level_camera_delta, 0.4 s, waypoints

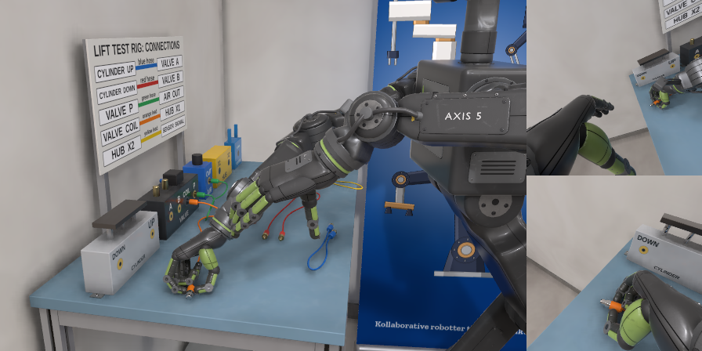R -141 492 827, -1 91 -42, -100 -1 2, 3, tips 18 33 105, 19 59 107, 6 44 74, -10 40 66, -21 39 59. L 20 283 675, -13 97 21, 99 14 -1, 96, tips 15 12 123, 21 -106 124, 4 -106 125, -13 -107 122, -28 -104 102. Base. Camera 487, 0 29 96, 100 0 0

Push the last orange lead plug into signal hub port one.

R500477500500500500497t500502499i500498499m500500495r500500496l501501495 L499500500 B500501500
